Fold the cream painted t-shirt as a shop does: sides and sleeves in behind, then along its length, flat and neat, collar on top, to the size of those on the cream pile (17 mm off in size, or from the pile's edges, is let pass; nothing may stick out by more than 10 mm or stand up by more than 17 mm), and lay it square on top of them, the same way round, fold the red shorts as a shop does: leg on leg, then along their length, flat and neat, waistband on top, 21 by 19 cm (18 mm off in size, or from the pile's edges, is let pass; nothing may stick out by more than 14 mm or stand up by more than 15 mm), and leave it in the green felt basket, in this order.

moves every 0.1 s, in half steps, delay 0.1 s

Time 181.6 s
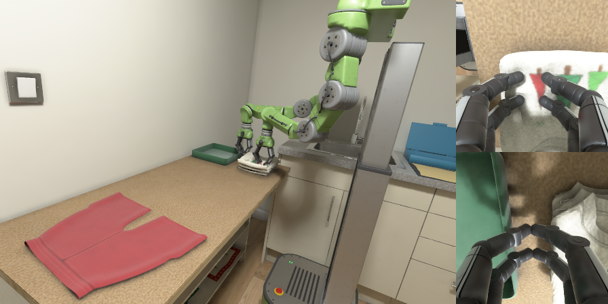C516 R534601604500600500588500452000t518493645i518505644m482507644r482495644e604525577 L557600559500600500412500548017t518517645i518484645m482485645r482516645e590540489

R502504499t500497501m500503502 Lt500500501i500501501m500501501r500499501
R502502499t500499501r500498501 L501502497i500497502m500498502
Lr500502501
Lt500501501m500499501r500501501
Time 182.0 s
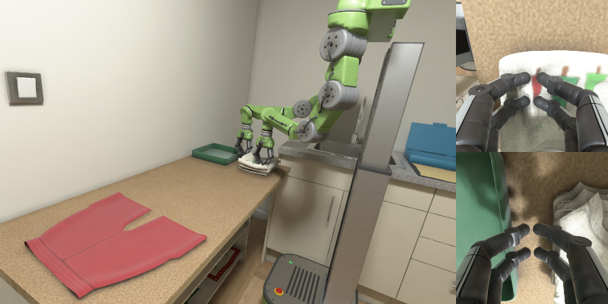C516 R534602604500600500588500452004t518490646i518510646m482510646r482490647e604525577 L557600558500600500412500548008t518513645i518489644m482489645r482511645e590540488

L502500499i500498501m500499501r500502501
Li500498501m500498501
hold
Li500498501
hold
Lr500502501
hold
Lt500501501
hold
R502500499
R504500498 L501502497498500501500
L503502496t500502501i500497501m500498501r500502501
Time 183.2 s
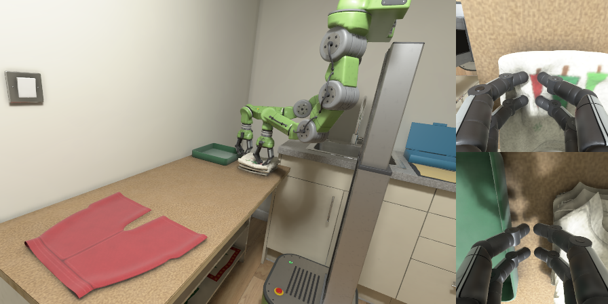C516 R534603604500600500588500452004t518490647i518510646m482510647r482490647e605525577 L557601558500600500412500548011t518514646i518487645m482488646r482513646e590540489

R505498497 Lt500502500m500497501r500503501
R505498497 L504500495t500507500i500492501m500491501r500508501
R507498496 L506500494t500502501i500497501m500496501r500504501
R506498494 L506500494t500508500i500491500m500490500r500509500
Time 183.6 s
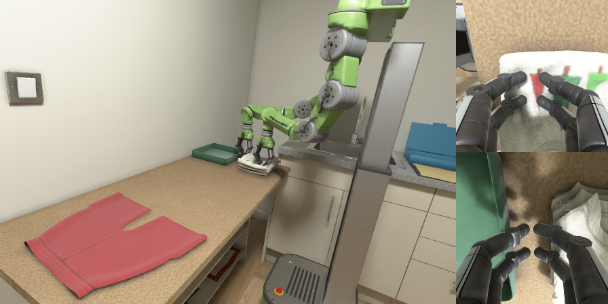C516 R534603603500600500588500452004t518490647i518510646m482510647r482490647e605525576 L557600558500600500412500548019t518518646i518483646m482483646r482517646e590540488

R506500494 L506500494t501504500i500494500m500494500r500506500
R507498496 L506502494t501508500i500491501m500490500r500509500
R507498496 L506502494i500493501r500508501
R505498497 Lt500506501i500493501m500492501r500508501
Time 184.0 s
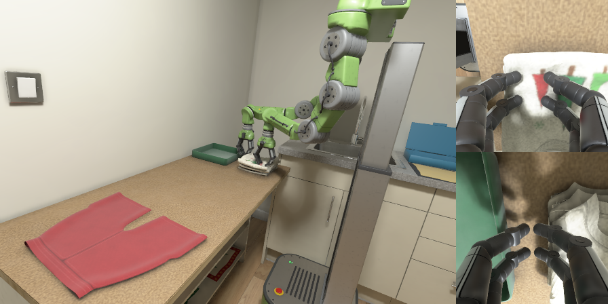C516 R535603603500600500588500452004t518490647i518510646m482510647r482490647e606526576 L558601557500600500412500548030t519523646i518477646m482478646r482522646e591540487

R505500497 L504500495m500494501
R505500497 Lt500501500i500498500m500497500r500503500
L504500498t500491498i500513497m500512497r500488497
Lt500481494i500526491m500526491r500475491
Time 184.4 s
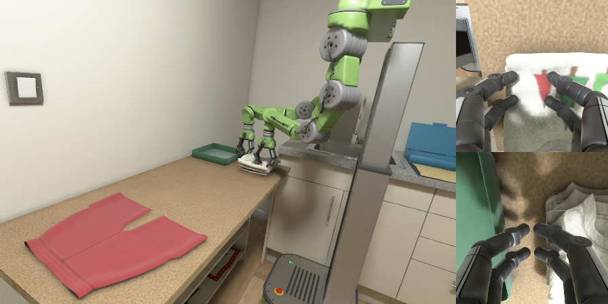C516 R536603602500600500588500452004t518490647i518510646m482510647r482490647e607526576 L559601557500600500412500548033t519525646i518476646m482475646r482524646e591540487

Lt500474489i500536483m500535484r500465484
Lt500482493i500524490m500524490r500476490
Lt500494499i500507499m500509498r500491498
Lt500498501i500501502m500504501r500496501
Lt500500501i500499502m500501501r500499501
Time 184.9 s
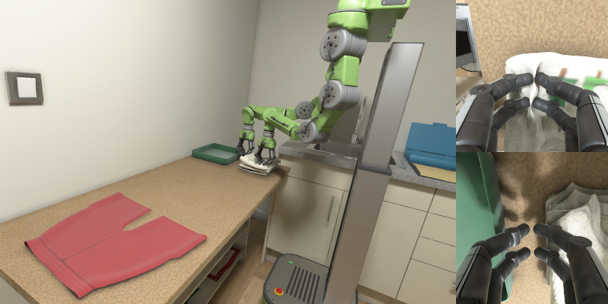C516 R536603602500600500588500452004t518490647i518510646m482510647r482490647e607526576 L559601557500600500412500548001t519511643i518494642m482491643r482508642e591540487

Lt500500501i500498502m500500501r500500501
Lt500501501i500497502m500499501r500501501
Lt500502501i500496502m500498501r500502502
Lt500502501m500498501r500503502
Li500497502m500498502
Li500497501m500498501r500503501
Lt500501501m500498501
Lr500502501
Lt500501501i500499501
L499500498t500503501i500497501m500497501r500504501
L497500499i500496501
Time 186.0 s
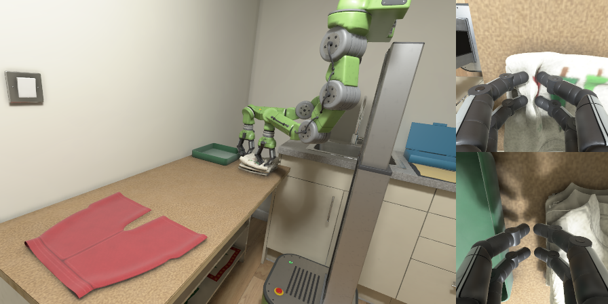C516 R536603602500600500588500452004t518490647i518510646m482510647r482490647e607526576 L559601557500600500412500548010t519513646i518488646m482487646r482512645e591540487

Lt500509501i500490501m500491501r500510501
Lt500512501i500487501m500488501r500513501
L502500499t500513500i500487500m500487500r500513501
Lt499510500i500489500m500489500r500511501
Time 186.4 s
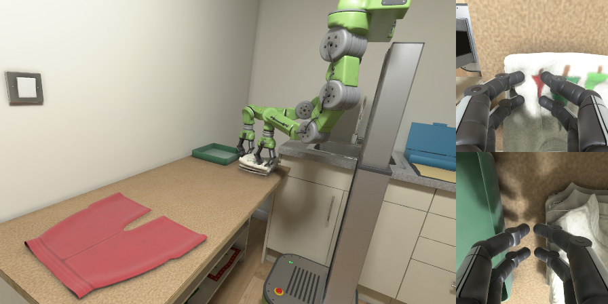C516 R536603602500600500588500452004t518490647i518510646m482510647r482490647e607526576 L558601557500600500412500548028t519522647i518478647m482478647r482522646e591540487

Lt499507500i500492500m500495500r500508500
Lm500499500
Lt500495499i500508498m500510498r500492498
Lt500483495i500523493m500523493r500476493
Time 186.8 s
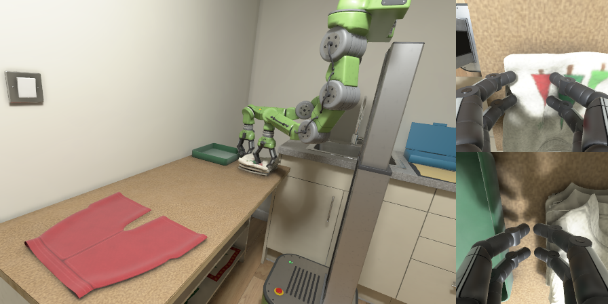C516 R536603602500600500588500452004t518490647i518510646m482510647r482490647e607526576 L558600557500600500412500548043t518530646i518471646m482472646r482529646e591540487

Lt501474491i500535486m500533486r500464486
Lt500479492i500528488m500527488
Lt500490498i500512497m500512496r500487496
Lt500497501i500501502m500506500r500494500
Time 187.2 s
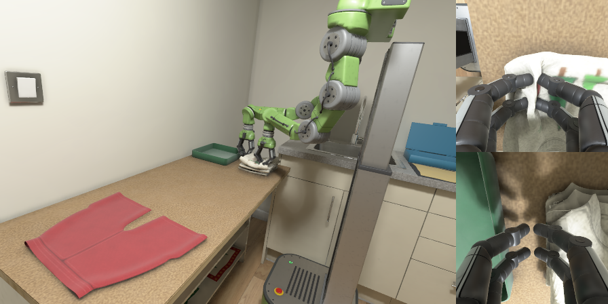C516 R536603602500600500588500452004t518490647i518510646m482510647r482490647e607526576 L558601557500600500412500548002t518512642i518494640m482490642r482509641e591540487

Lt500500502i500498503m500502501r500498501
Lt500500502i500497503m500501501r500499501
Lt500501501i500497503m500500501r500500501
Lt500501501i500496502m500499501r500501501
Li500497502m500499501r500501502
Lt500502501i500497501m500499501
Lm500498501r500502501
Li500498501
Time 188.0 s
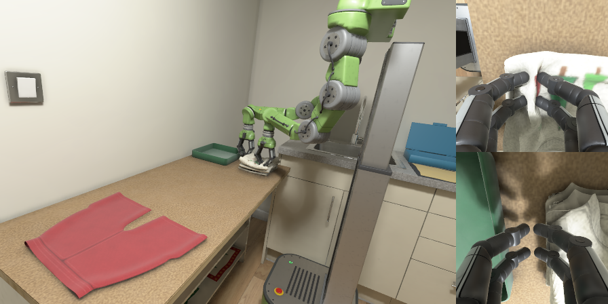C516 R536603602500600500588500452004t518490647i518510646m482510647r482490647e607526576 L558600557500600500412500548011t518515646i518487646m482486645r482513645e591540487

Lt500501501
Lr500501501
L504500498t500503501i500497501m500497501r500503501
L505500497t500510501i500489501m500490501r500510501
L504500495t500516501i500482501m500483501r500518501
Lt500516501i500482501m500483501r500518501
L502500499t500513500i500487500r500516500
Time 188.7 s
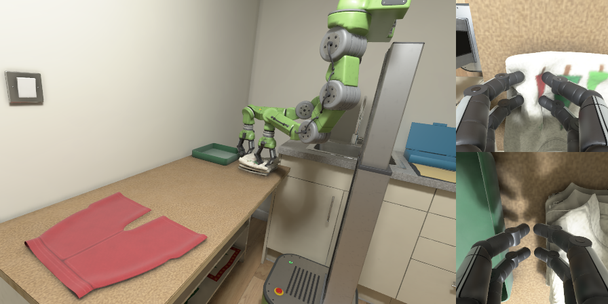C516 R536603602500600500588500452004t518490647i518510646m482510647r482490647e607526576 L559601556500600500412500548034t518526647i518476647m482475647r482524646e591540486

Lt500509500r500512500
Lm500497500
Li500499500r500506500
Lt500499499i500504499m500504499r500499499
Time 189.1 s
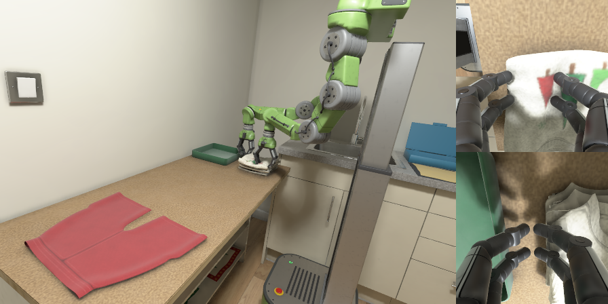C516 R536603602500600500588500452004t518490647i518510646m482510647r482490647e607526576 L559601557500600500412500548054t518536647i518466647m482467647r482536646e591540487

Lt500489498i500516497m500516496r500484497
Lt500479495i500528492m500529491r500470493
Lt500475493i500532488m500533487r500465489
Lt500484496i500518494m500519494r500480494
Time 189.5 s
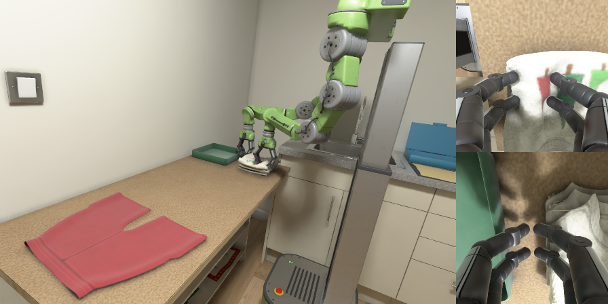C516 R536603602500600500588500452004t518490647i518510646m482510647r482490647e607526576 L559601557500600500412500548021t518522644i518485642m482487642r482518643e591540487

Lt500494500i500505501m500505501r500494500
Lt500500502i500497504m500501503r500498502
Lt500501502i500495504m500499503r500500502
Lt500501502i500496503m500499502r500500502
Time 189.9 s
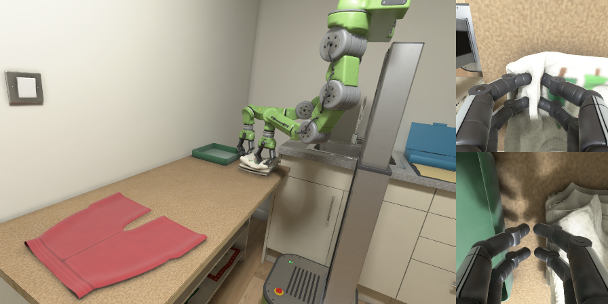C516 R536603602500600500588500452004t518490647i518510646m482510647r482490647e607526576 L559601557500600500412500548008t518515644i518491642m482490643r482513644e591540487

Li500496502m500499501r500501501
Lt500501501i500497502m500498501r500502501
Lt500501501r500502501
Li500498501
Lt500501501m500499501r500502501
Li500499501
Lt500505502i500495502m500495502r500505502
Lt500521504i500478504m500477504r500522504
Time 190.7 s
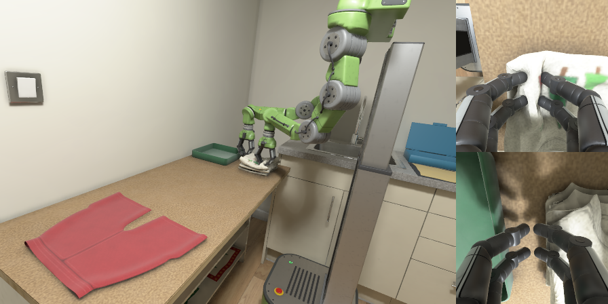C516 R536603602500600500588500452004t518490647i518510646m482510647r482490647e607526576 L559601557500600500412500548015t518517646i518486646m482487646r482516646e591540487

L499502498t500539502i500459502m500458502r500540502
R499498498 Lt500540499i500457499m500455499r500542499
R497498499 Lt500533495m500466496r500537495
R498498501 Lt500516496m500484497r500527494
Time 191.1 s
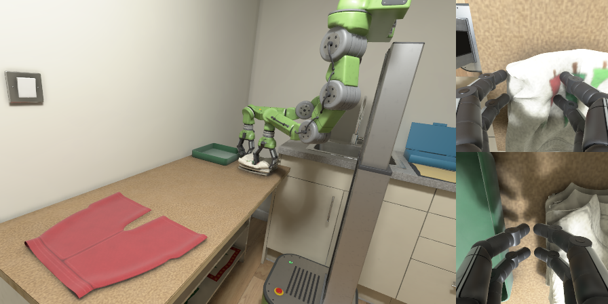C516 R536603602500600500588500452004t518490647i518510646m482510647r482490647e607526576 L559601557500600500412500548083t518551649i518452649m482453649r482547649e591540487

R498496501 Lt500504499r500518495
R496492502 Lt500498501m500499500r500511497
R496486502 Lt500497501r500505498
R496482502 L502498499i500499500r500501500
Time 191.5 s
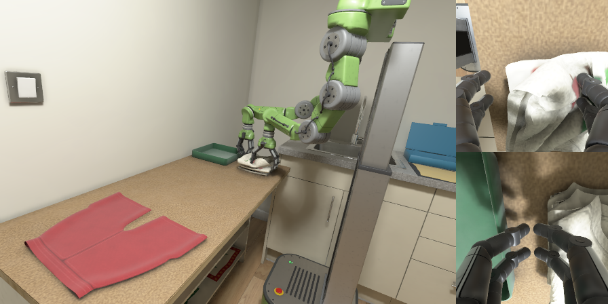C516 R535602603500600500588500452004t518490647i518510646m482510647r482490647e606525576 L559601557500600500412500548111t518564646i518438647m482437646r482574643e591540487

R498482501 L502496499r500497501
R500482500 L502492499r500495502
R500482500 L502486499i500503501m500503501r500493503
R501482497 L502480499t500493502i500512502m500512502r500484505
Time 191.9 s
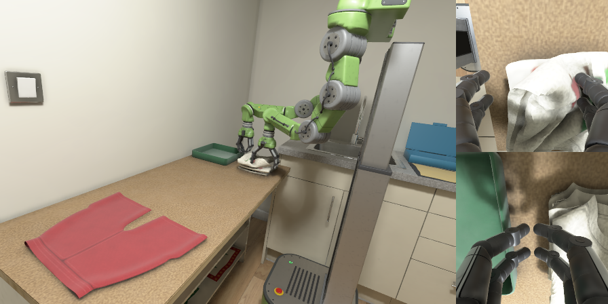C516 R534598603500600500588500452004t518490647i518510646m482510647r482490647e606524576 L559600557500600500412500548110t518563646i518437647m482437646r482571644e591540487

R503482496 L502474499t500487502i500521502m500521502r500476505
R502480499 L502472499t500484502i500524501m500524501r500473503
R500480500 L502472499t500506498i500490498m500490498r500505498
R502482499 L502474499t500511498i500482498m500482498
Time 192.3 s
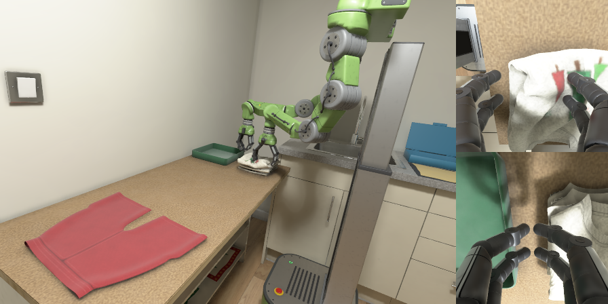C516 R535595603500600500588500452004t518490647i518510646m482510647r482490647e606524576 L559595557500600500412500548076t518550649i518458649m482458648r482546650e591539487

R501482497 L500476500t500512498
R502482499 L502482499
R502484499 L501486497
R502486499 L502490499
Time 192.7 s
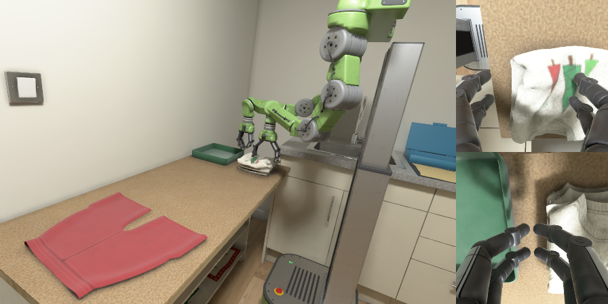C516 R534591603500600500588500452004t518490647i518510646m482510647r482490647e607523576 L559591557500600500412500548109t518563647i518438647m482438647r482563647e591538487

R501488497
R502490499 L502498499
hold
R502496499
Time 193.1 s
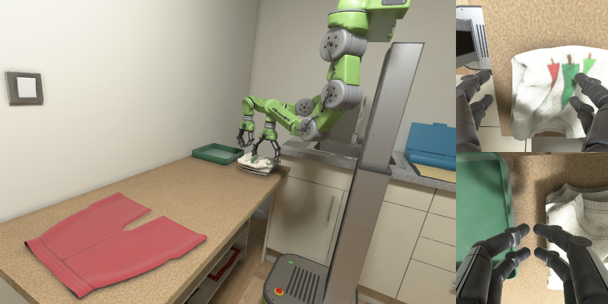C516 R534589603500600500588500452004t518490647i518510646m482510647r482490647e607522576 L559590557500600500412500548109t518563647i518437647m482437646r482563646e591538487

hold
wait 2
R502494499t500499500i500501500m500501500r500499500 L501496497
R504490498t500497500i500503500m500503500r500497500 L498492496
R507484501i500504500 L496486493
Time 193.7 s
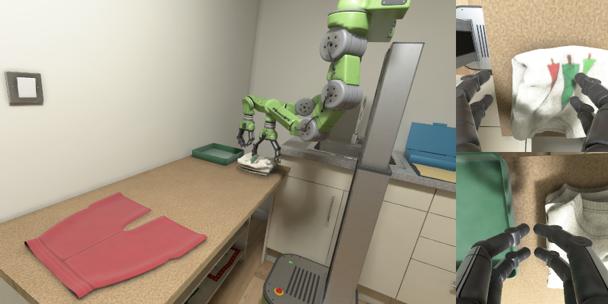C516 R535588603500600500588500452006t518489647i518511646m482511647r482489647e607522576 L559589557500600500412500548109t518563647i518437647m482437646r482563646e591538487

R512480500i500503500 L494482489
R516474500t500494500i500506500m500506500r500494500 L489476483
R520468498t500497500i500502500m500503500r500497500 L484472479
R524466498t500493500i500507500m500507500r500493500 L480470477
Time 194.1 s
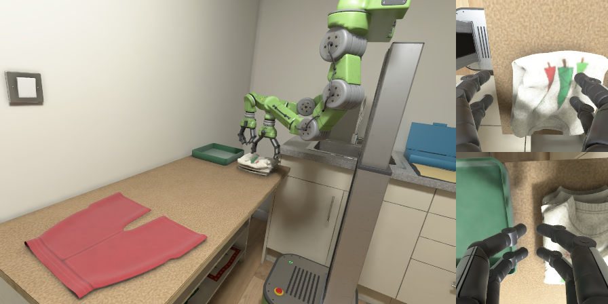C516 R537584604500600500588500452014t518485647i518515646m482515647r482485647e609521576 L557585554500600500412500548109t518563647i518437647m482437646r482563646e591537487

R528466501t500498500i500502500m500502500r500497500 L478470473
R530466500t500493500i500507500m500507500r500493500 L476472472
R534468500t500498500i500503500m500503500r500497500 L474474469
R538470498t500493500i500508500m500508500r500493500 L471476468
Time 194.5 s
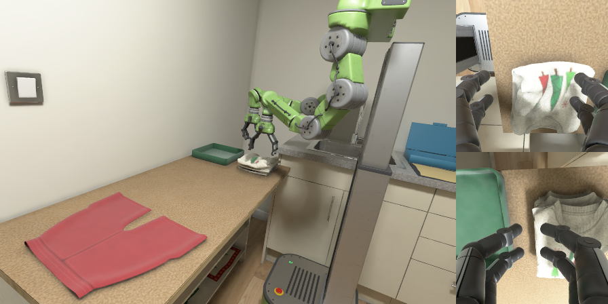C516 R543576604499600500588501452027t518478647i518521646m482521647r482479647e615520574 L551579548500600500412500548109t518563647i518437647m482437646r482563646e591535484

R539472497t500498500i500503500m500502500r500498500 L469478464
R543472495t500493500i500507500m500507500r500493500 L466482459
R547474495t500498500i500502500m500502500r500498500 L463482457
R552476495t500493500i500507500m500507500r500493500 L461482453
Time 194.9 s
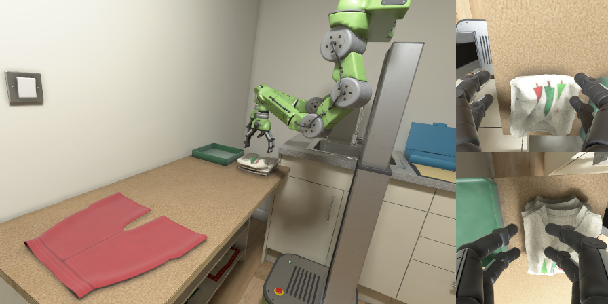C516 R552571603499600500588501452038t518473647i518527647m482527647r482473647e622519572 L544575540500600500412500548109t518563647i518437647m482437646r482563646e590533482

R555478493t500498500i500502500m500502500r500498500 L458482452
R557478492t500493500i500507500m500507500r500493500 L457486450
R555480493t500499500i500502500m500502500r500497500 L458488452
R549486494t500494500i500507500m500507500r500492500 L464490458
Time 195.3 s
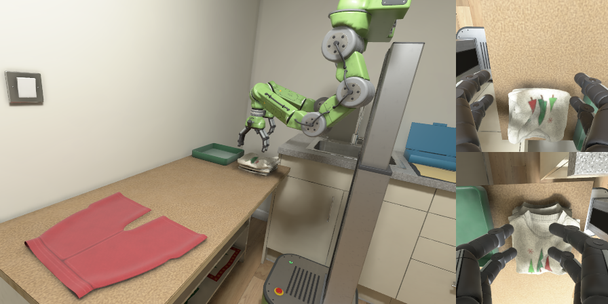C516 R563566602499600500588501452048t518467647i518532647m482532647r482468647e631518568 L535572530500600500412500548109t518563647i518437647m482437646r482563646e590531481

R540490494t500498500i500502500m500503500r500497500 L470492466
R529492495t500493500i500507500m500508500r500493500 L479496475
R519496497t500489500i500511500m500511500r500490500 L487498484
Rt500485500i500516500m500516500r500485500
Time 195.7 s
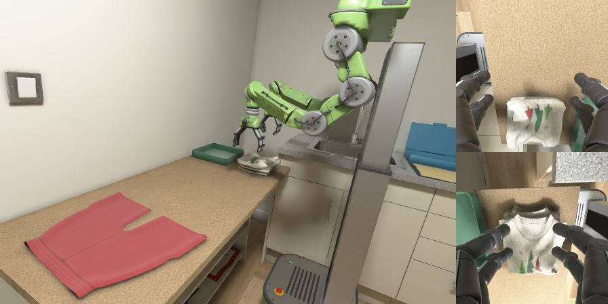C516 R569565601499600500588501452057t518463647i518536647m482537647r482463647e636518566 L530571525500600500412500548109t518563647i518437647m482437646r482563646e589530481

Rt500486500i500515500m500514500r500486500 L499498498
R502498499
hold
hold
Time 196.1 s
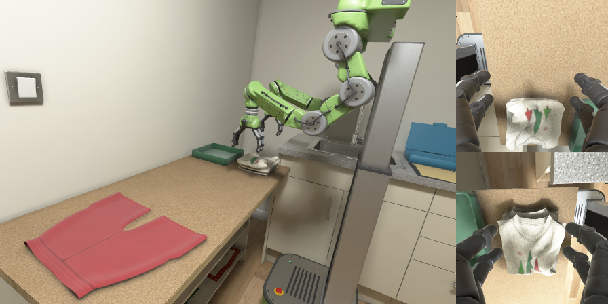C516 R569565601500600500588500452090t518447647i518553647m482552647r482448647e636517566 L529571525500600500412500548109t518563647i518437647m482437646r482563646e589530481

hold
Lt500493500i500505500m500506500r500494500
L504498500500504500500t500487500i500511500m500512500r500488500
L506498503500508500500t500488500i500512500m500512500r500488500
L508500507501510502500i500512500m500512500r500488500
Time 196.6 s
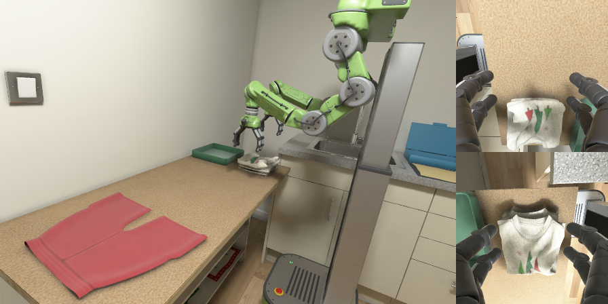C516 R569565601500600500588500452090t518447647i518553647m482553647r482448647e636517566 L530571525500600500414500550090t518552647i518446647m482447646r482553646e589530481

L511500508501514502500t500496500i500512500m500512500r500488500
L512500509501518502500t500497500i500512500m500512500r500488500
L513500511501522502500t500495500i500512500m500512500r500488500
L517500514502524504500t500493500i500510500m500505500r500490500
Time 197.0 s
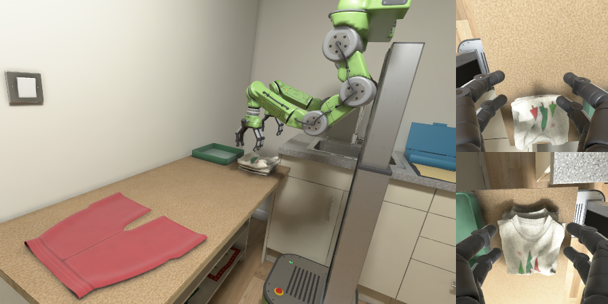C516 R569565601500600500588500452090t518447647i518553647m482553647r482448647e636517566 L532571527498600500420499561071t518547647i518460647m482460646r482540646e590530480

L518500516502528504500t500491500i500505500m500505500r500495500
L519500519500532504500t500491500i500504500m500504500r500496500
L520500521500536504500t500498500i500504500r500496500
L523502522501538506500t500491499i500517497m500516497r500483497
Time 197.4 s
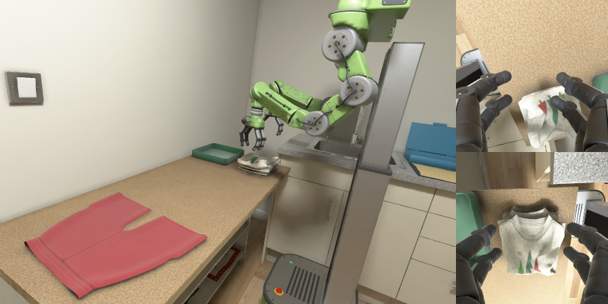C516 R569565601500600500588500452090t518447647i518553647m482553647r482448647e636517566 L535571532496600501436496577055t518538647i518466647m482466647r482534647e592530480

L523504522503538505500t500496500i500501500m500501500r500499500
L524504523501538506500t500491499i500508498m500510498r500492498
L524502523501536506500t500500501i500492501m500494501r500508501
L524504523501536506500m500495501r500506501
